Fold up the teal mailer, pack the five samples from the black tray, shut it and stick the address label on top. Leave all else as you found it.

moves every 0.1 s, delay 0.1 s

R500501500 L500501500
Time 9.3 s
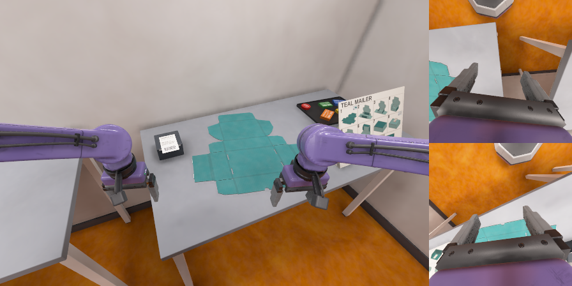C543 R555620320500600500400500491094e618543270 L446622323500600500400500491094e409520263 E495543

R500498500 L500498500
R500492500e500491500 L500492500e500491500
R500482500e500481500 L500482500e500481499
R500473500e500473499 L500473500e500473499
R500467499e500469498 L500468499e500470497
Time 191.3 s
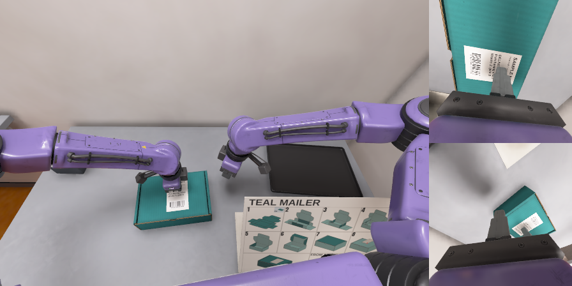C553 R511643324483598498461491408000e598564307 L468661319500600504488496599000e404560289 E491553

L501514493
L501508497
L501497494
L501491488
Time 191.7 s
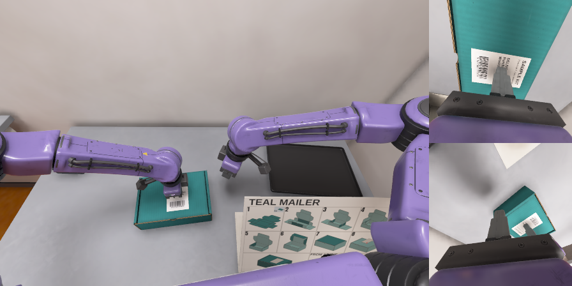C553 R511644324483598498461491408000e598564308 L468663317500600504488496599000e404561289 E491553

L502490479
L503495472
L503507475e500500500
L502514483e501507502
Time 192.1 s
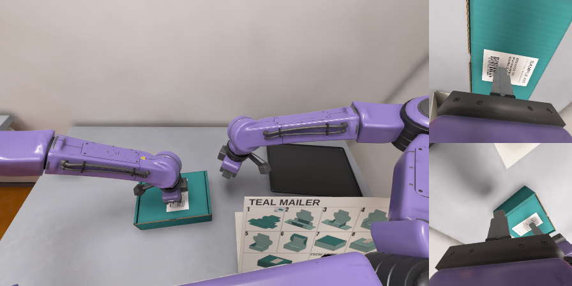C553 R511644324483598498461491408000e598564308 L469661310500600504488496599000e403558288 E491553

L501514492
L500508497
L500496499
L500489499
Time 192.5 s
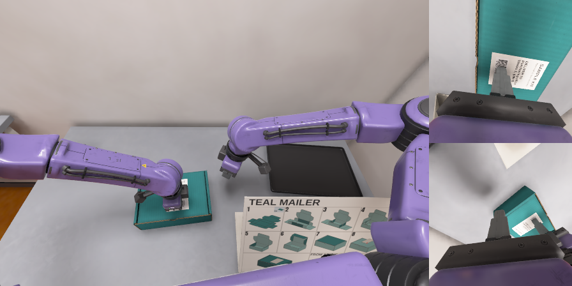C553 R511644324483598498461491408000e598564307 L469664307500600504488496599000e404560289 E491553

L500488500
L500491500
hold
L500500500
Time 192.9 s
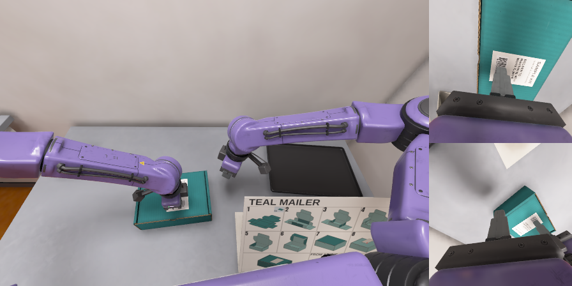C553 R511643324483598498461491408000e598564308 L469660307500600504488496599000e403557288 E491553

hold
hold
R500501500500500500540 L499487500500500500540
R500501500500500500540 L496472501500500500540e490484489
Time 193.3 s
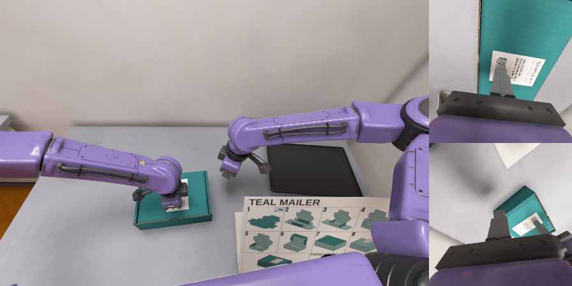C553 R511643324483598498461491408000e598564307 L469660307500600504488496599000e403557288 E491553

R500501500500500500540 L486459503500500500540e480477479
R500501499500500500523 L474456505500500500526e471478471
L462457506e464480463
L454457508e461484457
